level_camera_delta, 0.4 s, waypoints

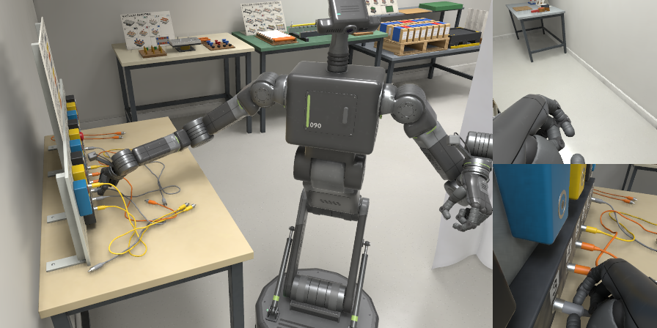R -554 836 1323, -49 86 -15, -29 0 96, 4, tips 17 33 107, 18 59 108, 7 45 63, -10 43 56, -22 42 51. L 485 644 847, -55 83 -11, -18 1 98, 12, tips 17 -28 106, 18 -67 108, 6 -43 74, -10 -40 66, -21 -39 60. Base. Camera 880, -1 48 88, 100 2 0

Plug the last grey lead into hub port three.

R519471494500500500509t499493501i499507499m500499504r500499501l501499501 L500500500500500500501t500500500i500500501m500500500r500500500l500500500 B500501500
